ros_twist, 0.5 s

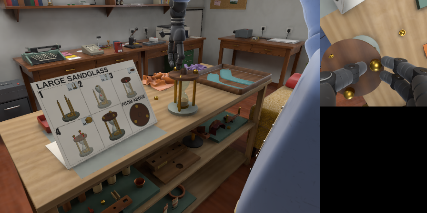R 682 -194 226, 0 0 -100, 86 -51 0, 25, tips 0 -24 176, 15 23 178, -15 23 178. Base. Camera 25 578 493, 63 -64 -44, -71 -70 -1

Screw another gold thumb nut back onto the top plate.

twist: {linear: {x: 0.000, y: 0.002, z: -0.019}, angular: {x: 0.00, y: 0.00, z: 0.00}}
gripper: {position: 0.025}
thumb: {thumb_x: 0.000, thumb_y: 0.000, thumb_z: 0.000}
index: {index_x: 0.000, index_y: 0.000, index_z: 0.000}
middle: {middle_x: 0.000, middle_y: 0.000, middle_z: 0.000}
cmd_vel: {linear: {x: 0.000, y: 0.000}, angular: {z: 0.000}}
